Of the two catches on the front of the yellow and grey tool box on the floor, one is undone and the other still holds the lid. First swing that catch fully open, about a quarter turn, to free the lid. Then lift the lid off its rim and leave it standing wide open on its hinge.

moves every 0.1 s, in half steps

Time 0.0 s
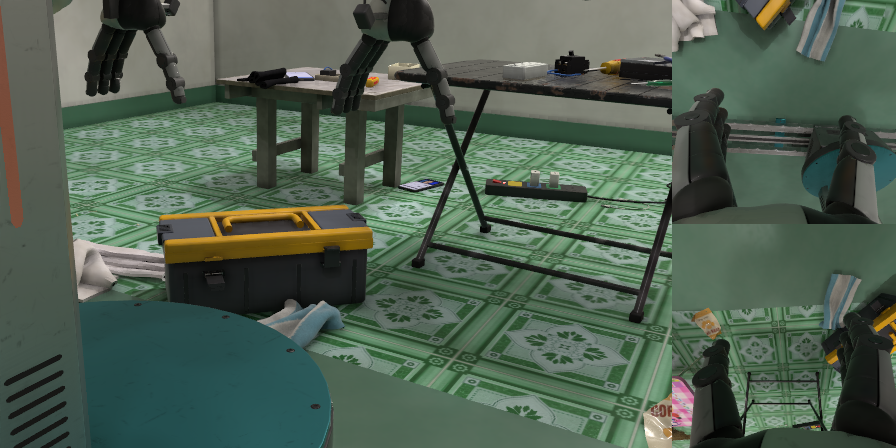C518 R521537493500600500413500549126t500425645i523574647m500574647r477574647e555485415 L429537523500600500587500450126t500576645i523426647m500426647r477426647e395507450

hold
B500500496
B500501486
B500502473
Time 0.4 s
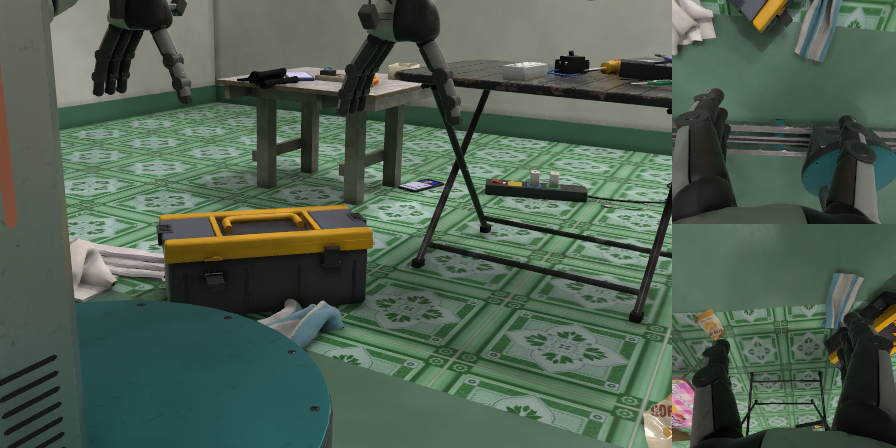C518 R523537492500600500414500551126t500425645i523574647m500574647r477574647e556485413 L431537523500600500586500449126t500576645i523426647m500426647r477426647e396507451

B500502461
B500503449
B500503440
B499504433
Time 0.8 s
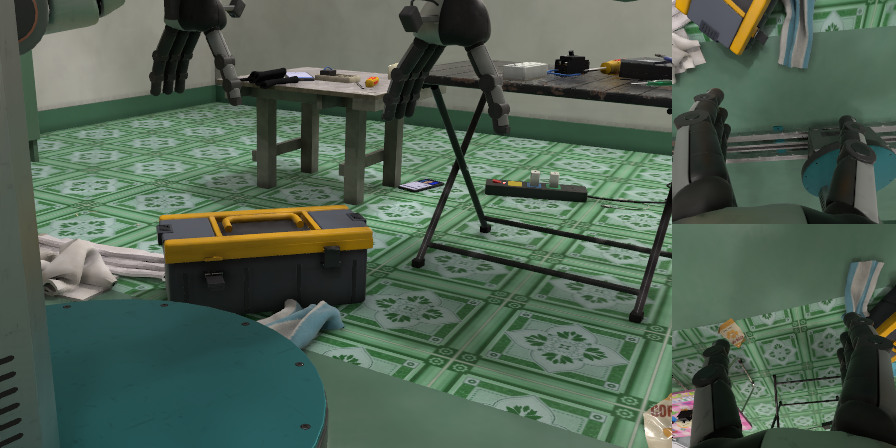C518 R539537478500600500424500565126t500425645i523574647m500574647r477574647e557485397 L454537525500600500576500435126t500576645i523426647m500426647r477426647e406507459

B499504428
B499504426
B499504427
B499504431
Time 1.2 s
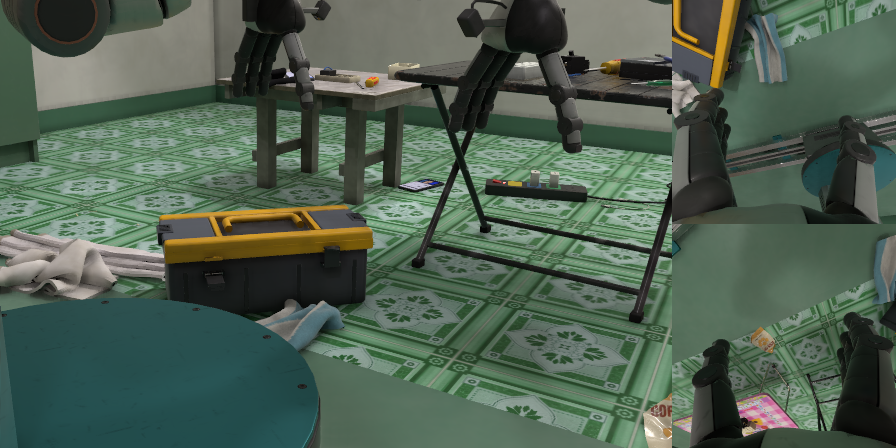C518 R555537456500600500441500581126t500425645i523574647m500574647r477574647e555485373 L483537521500600500559500419126t500576645i523426647m500426647r477426647e421507467

B498504436
B499503444
B499502454
B499501466
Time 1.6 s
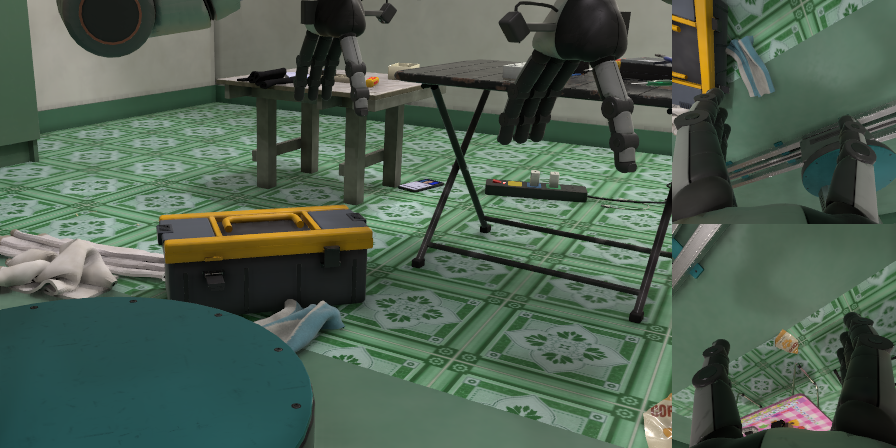C518 R563537438500600500454500589126t500425645i523574647m500574647r477574647e550485355 L503537514500600500545500411126t500576645i523426647m500426647r477426647e434507471

B499501478
hold
hold
hold
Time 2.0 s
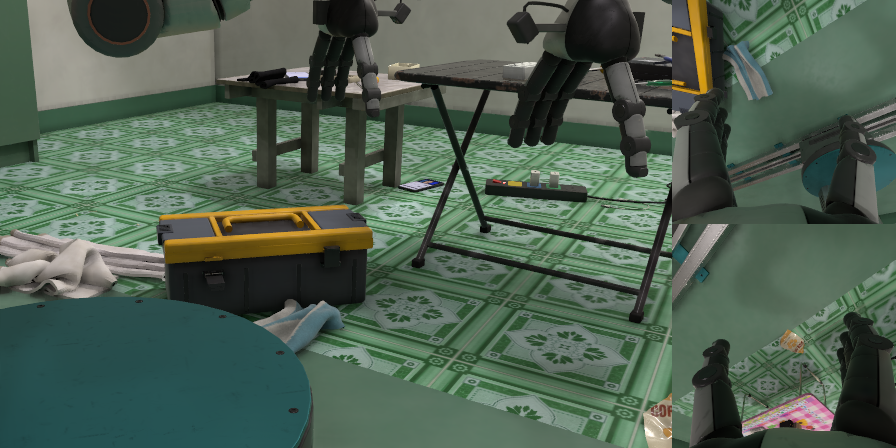C518 R564537435500600500457500590126t500425645i523574647m500574647r477574647e548485351 L506537512500600500543500410126t500576645i523426647m500426647r477426647e437507471

hold
hold
L498508528509502504500
L497516559519504506500
L497520577526504510500
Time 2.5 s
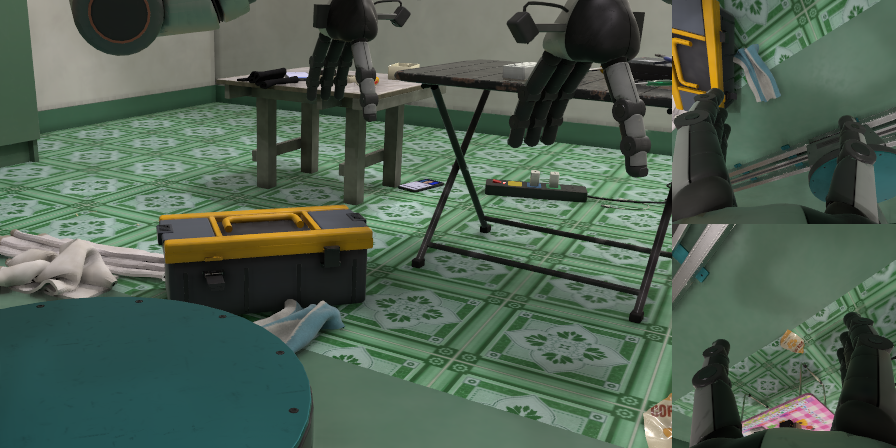C518 R564537435500600500457500590126t500425645i523574647m500574647r477574647e548485351 L505539519497600507542507409126t500576645i523426647m500426647r477426647e436506475

L494524587530506511500
L493526593532508512500
L495526593532506512500e488484553
L495524593533506510500
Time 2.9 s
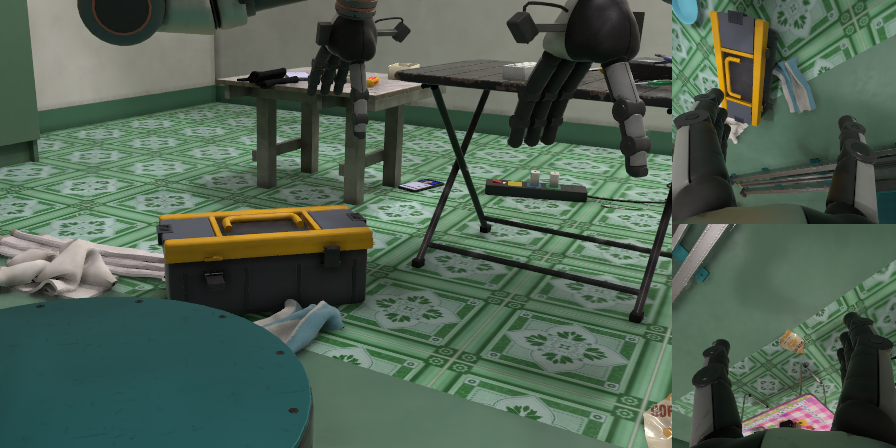C518 R564537435500600500457500590126t500425645i523574647m500574647r477574647e548485351 L504544539489595530536532412126t500576645i523426647m500426647r477426647e435503486

L495526593533506510500
L495526593533508510500
L495526593532508512500
L493528593532506512500
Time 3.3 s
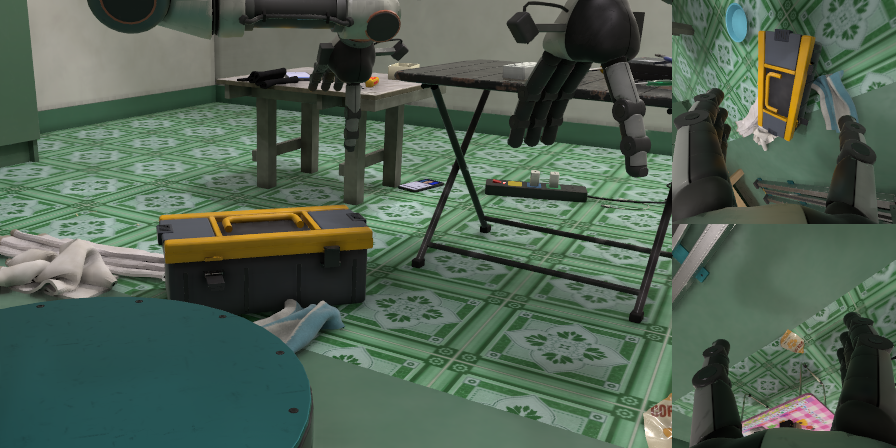C518 R564537435500600500457500590126t500425645i523574647m500574647r477574647e548485351 L502550560482584552527555421126t500576645i523426647m500426647r477426647e436500495

L493526591533506510500e511482533
L495522575527506508500
L495516556519506504500
L499508531512504501500
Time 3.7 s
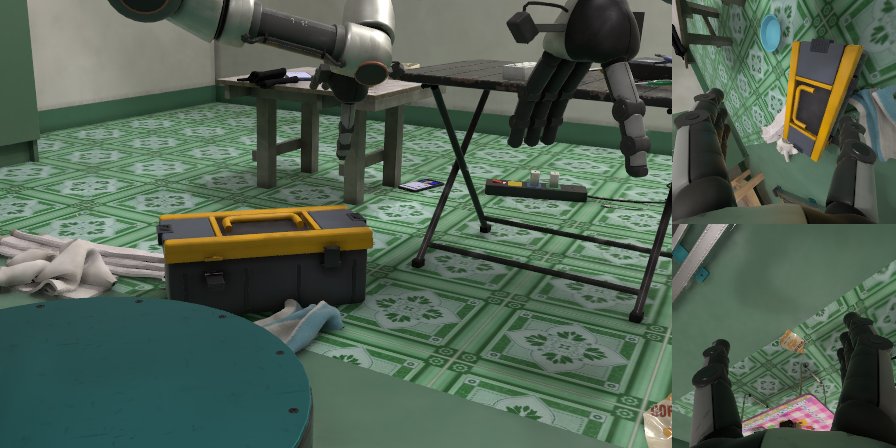C518 R564537435500600500457500590126t500425645i523574647m500574647r477574647e548485351 L501554577479571567520571432126t500576645i523426647m500426647r477426647e439496501

hold
hold
hold
hold
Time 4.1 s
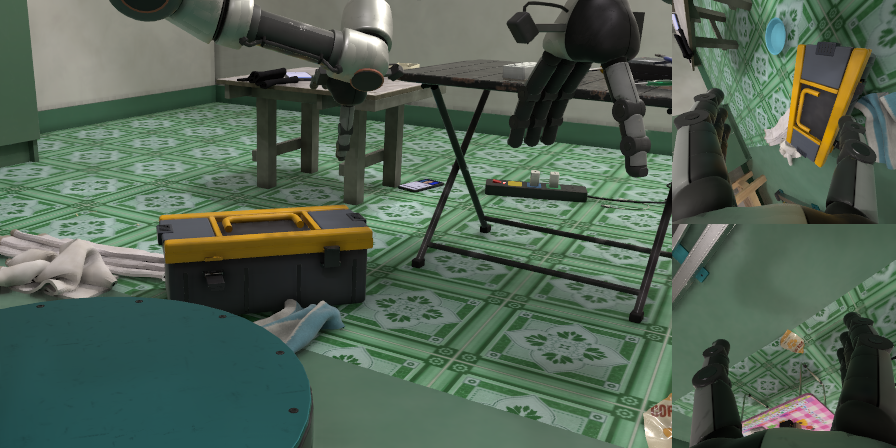C518 R564537435500600500457500590126t500425645i523574647m500574647r477574647e548485351 L501554578480569569520572433126t500576645i523426647m500426647r477426647e439496501

R500508500e500508500 L500508500e500506502
R500520500e500520500 L500520500e500520502
R500534500e500534500 L500534500e500534502
R500544500e500542500 L500544500e500540500
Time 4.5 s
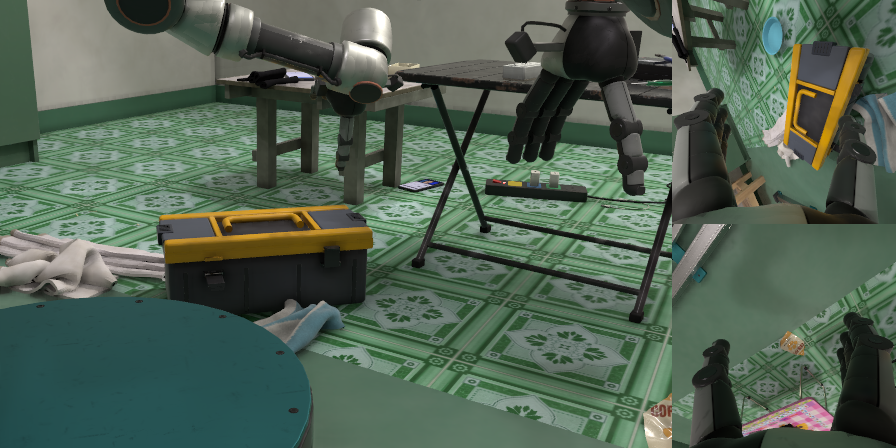C518 R564543435500600500457500590126t500425645i523574647m500574647r477574647e548489351 L501560578480569569520572433126t500576645i523426647m500426647r477426647e439500501

R500554500e498544500 L500552500e505542497
R500548500e498542500 L500548500e503542497
R500540500e500540500 L500540500e500540500
R500538500e500540500 L500538500e500540502
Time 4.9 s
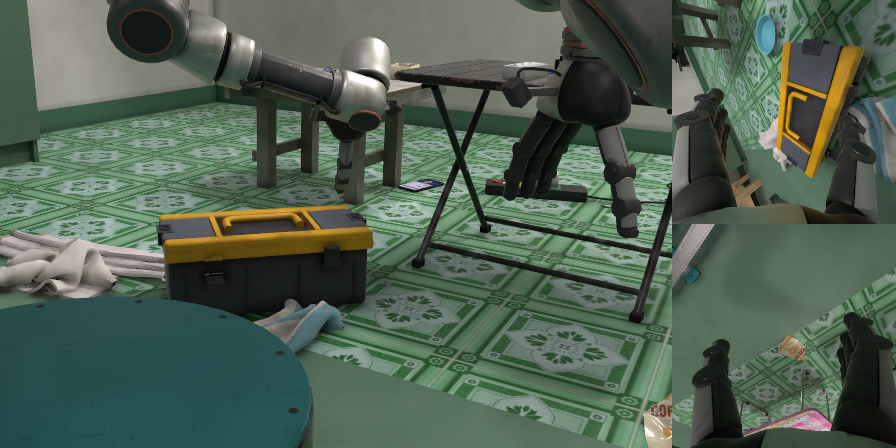C518 R564553435500600500457500590126t500425645i523574647m500574647r477574647e547499351 L501570578480569569520572433126t500576645i523426647m500426647r477426647e440509501

R500538500e500540500 L500538500e500540500
R500540500e500540500 L500542500e500540500
R500538500e500540500 L500540500e500540500
R500540500e500540500 L500540500e500540500
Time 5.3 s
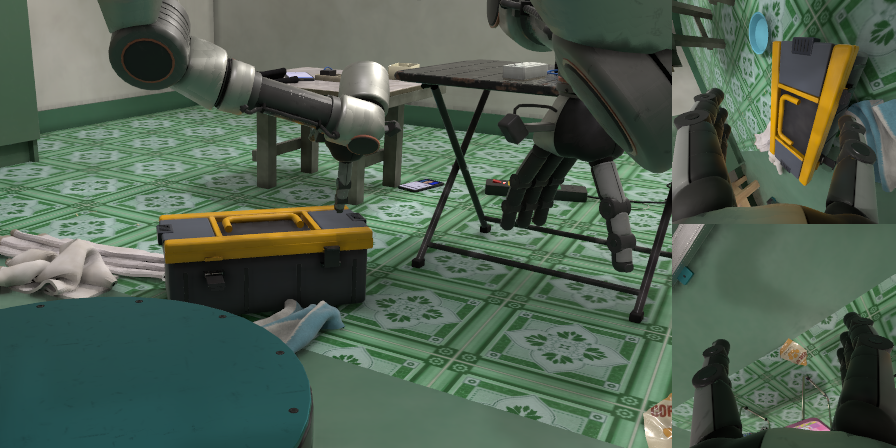C518 R564562435500600500457500590126t500425645i523574647m500574647r477574647e547508351 L501579578480569569520572433126t500576645i523426647m500426647r477426647e440518501

R500540500e500540500 L500538500e500540500
R500538500e500540500 L500538500e500540500
R500530500e502538500 L500530500e498540501
R500518500e504528501 L500518500e495530503
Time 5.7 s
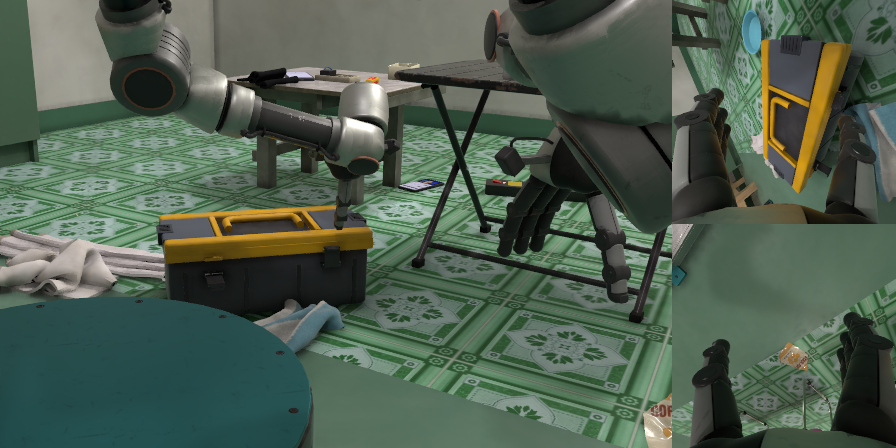C518 R564569435500600500457500590126t500425645i523574647m500574647r477574647e548516351 L501587578480570569520572433126t500576645i523426647m500426647r477426647e439527501

R500506500
hold
hold
hold
hold
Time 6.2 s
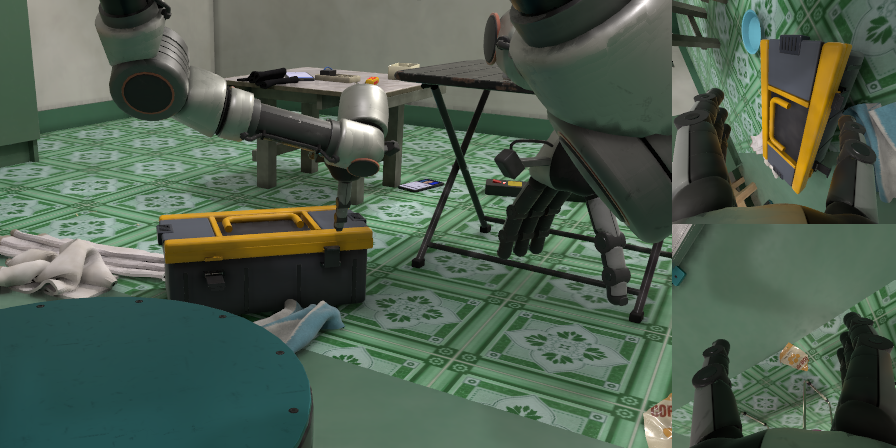C518 R564569435500600500457500590126t500425645i523574647m500574647r477574647e548518351 L501587578480569569520572433126t500576645i523426647m500426647r477426647e439529501

L494520517509500504500
L488538532517500506500
L492540525517502506500
L498532510516502504500
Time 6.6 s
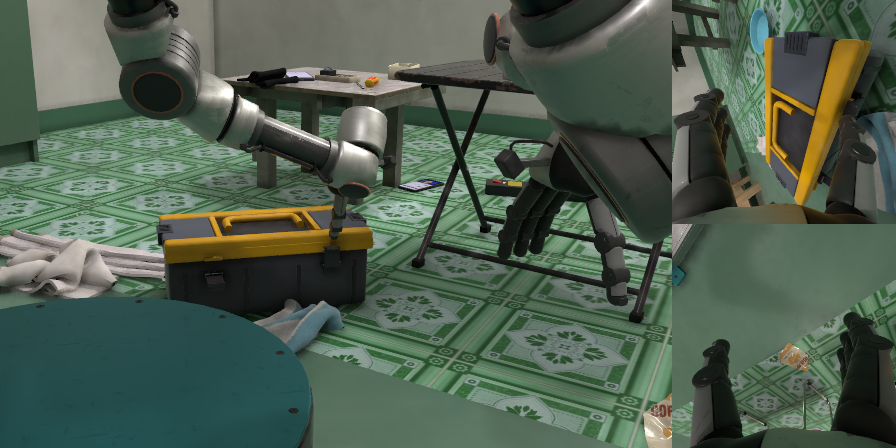C518 R564569435500600500457500590126t500425645i523574647m500574647r477574647e548518351 L499593583477562575517579440126t500576645i523426647m500426647r477426647e443528501

L500526500
L500520498504500501500
L501514494500500500500
L503516488496500499500
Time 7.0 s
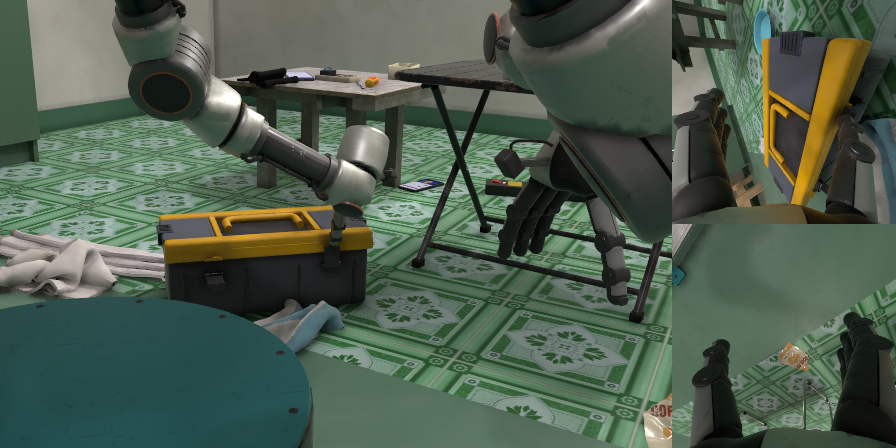C518 R564569435500600500457500590126t500425645i523574647m500574647r477574647e548518351 L499597583477559578516581444126t500573646i523426647m500426647r477426647e446528500

L503518486490500498500t500503499
L503522486486500497500t500507497
L503530488485500494500t500510496
L500538492485500494500t500512495
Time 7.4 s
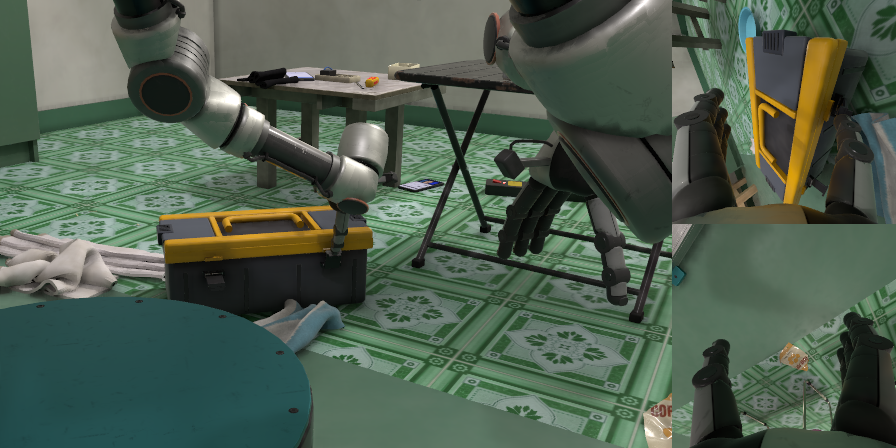C518 R564569435500600500457500590126t500425645i523574647m500574647r477574647e548518351 L500601580479566572518575436126t500574646i523426647m500426647r477426647e446529499

L498534500488500497500t500507497
L497530503494500499500
L497528505
L497522505t500497502
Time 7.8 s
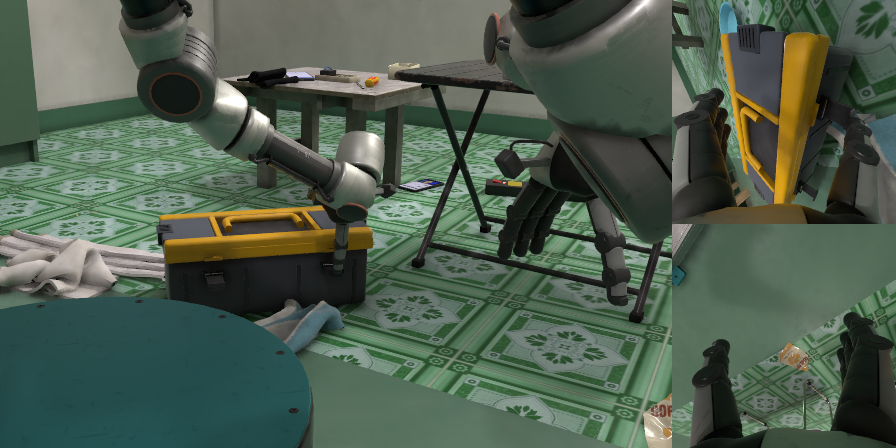C518 R564569435500600500457500590126t500425645i523574647m500574647r477574647e548518351 L500608580480571567520570432126t500584641i523426647m500426647r477426647e449529498

L497512503t500494503
Lt500492504
Lt500491504
Lt500491504
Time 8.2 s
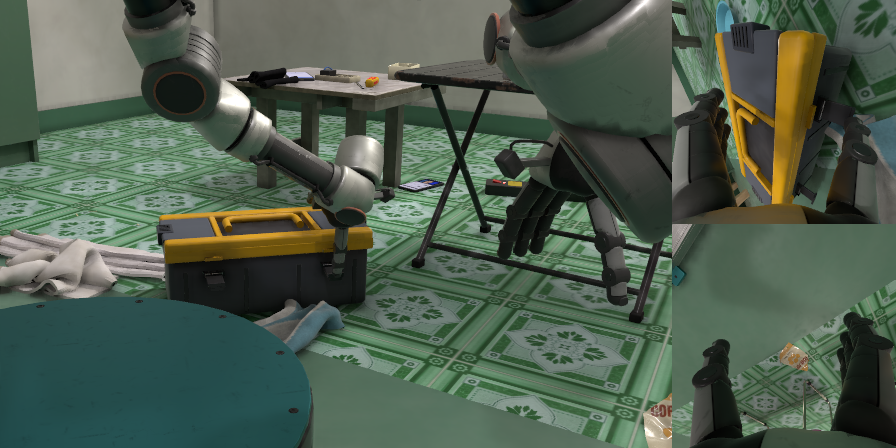C518 R564569435500600500457500590126t500425645i523574647m500574647r477574647e548518351 L500609580480572567520570431126t500581642i523426647m500426647r477426647e450528498

L496502499506500501500t500490503i500503500m500503500r500503500
L488498479519500506500t500486502i500509500m500509500r500509500
L479492456533500510500t500485502i500512500m500512500r500512500
L470496450539500511500t500491501i500511500m500511500r500511500
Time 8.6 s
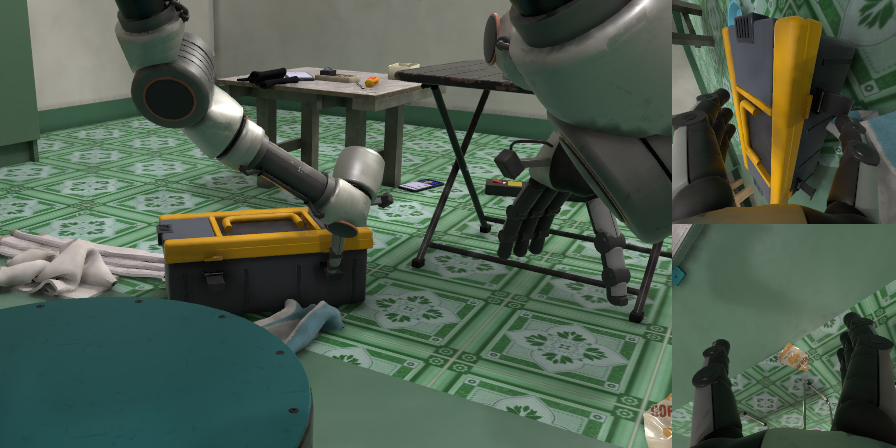C518 R564570435500600500457500590126t500425645i523574647m500574647r477574647e548518351 L498608575478563575517578440117t500569645i523434647m500434647r477434647e447531495

L462498458539500511500t500504500i500511500m500511500r500511500
L448502466539500511500t500500501i500501500m500501500r500501500
L437504471537500510500t500486502i500506501m500506501r500506501
L432508484523500507500t500495500i500503500m500503500r500503500
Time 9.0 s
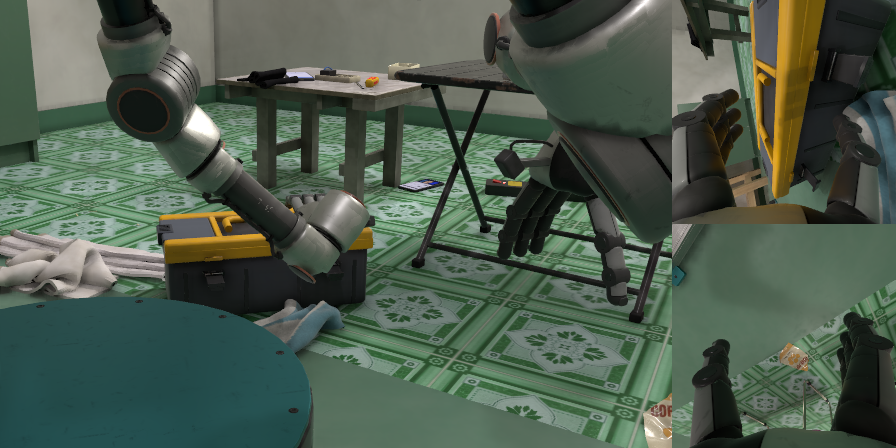C518 R564569435500600500457500590126t500425645i523574647m500574647r477574647e548518351 L489608568474541588511591461110t500569646i523442647m500442647r477442647e442534489

L434508499t500493499
L446508510502500500500t500493498i500503499m500503499r500503499
L462508514t500491500i500504500m500504500r500504500
L477504521t500476500i500512500m500512500r500512500
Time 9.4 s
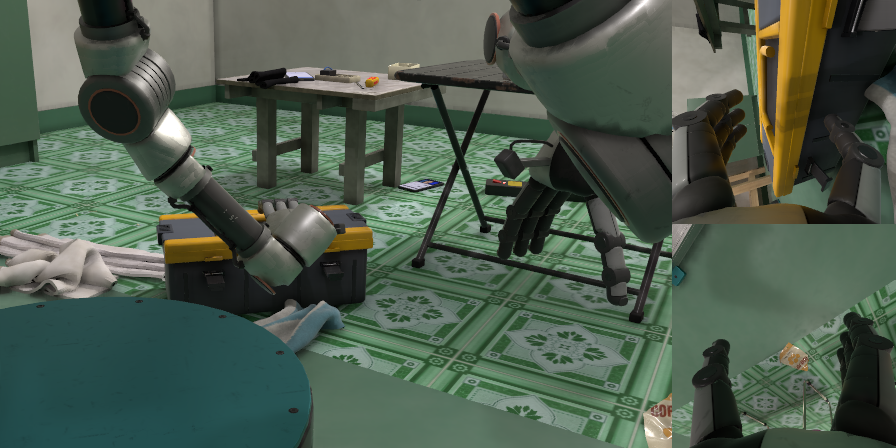C518 R564569435500600500457500590126t500425645i523574647m500574647r477574647e548518351 L475609569474534590509594467092t500557646i523447647m500447647r477447647e434534490

L488496524t500500499i500501500m500501500r500501500
L496486516t500498500i500501500m500501500r500501500e488492518
L498478508t500507499i500494500m500494500r500494500
L499468506t500504499
